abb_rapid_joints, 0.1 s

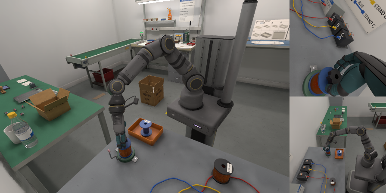R joints 43 34 39 89 13 44 -67, 554 -28 93, -1 -2 -100, 70 72 -2, 41, tips 13 13 104, 20 66 105, 6 66 105. Torso joints 512. Base. Camera 758 351 539, -58 -64 -51, -70 71 -8
MoveAbsJ [43.4,33.7,39.0,89.3,13.5,44.1,-67.1], vmax, fine, tool0;
g_MoveTo 40.8;
Set_thumb [12.9,12.6,103.9];
Set_index [20.1,65.8,105.1];
Set_middle [5.8,66.2,104.8];
Set_torso [511.9];
Set_base [0.0,0.0,0.0];

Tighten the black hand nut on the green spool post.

MoveAbsJ [40.4,49.0,43.2,67.5,5.8,70.8,-88.9], vmax, fine, tool0;
g_MoveTo 40.1;
Set_thumb [13.0,14.1,103.9];
Set_index [20.1,64.4,105.1];
Set_middle [5.8,64.8,104.8];
Set_base [0.2,-0.1,0.0];
